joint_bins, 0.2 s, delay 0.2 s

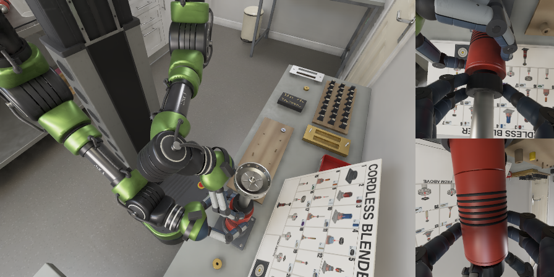R joints -2 -16 74 -24 28 -75, 473 -80 899, 59 79 -14, -80 60 -1, 53, tips 0 -36 145, 12 35 146, -12 35 146. L joints -56 12 79 -52 -111 -24, 472 -76 955, 64 7 -77, -10 99 1, 40, tips 0 29 144, 12 -28 146, -12 -28 147. Torso joints 772. Base. Camera 521 -265 1434, -38 47 -79, 78 63 0

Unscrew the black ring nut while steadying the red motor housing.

146 138 119 69 152 175 78 128 128 128 128 128 128 128 128 128 133 108 153 123 167 92 98 128 131 128 128 125 128 128 126 128 128 128 128 128
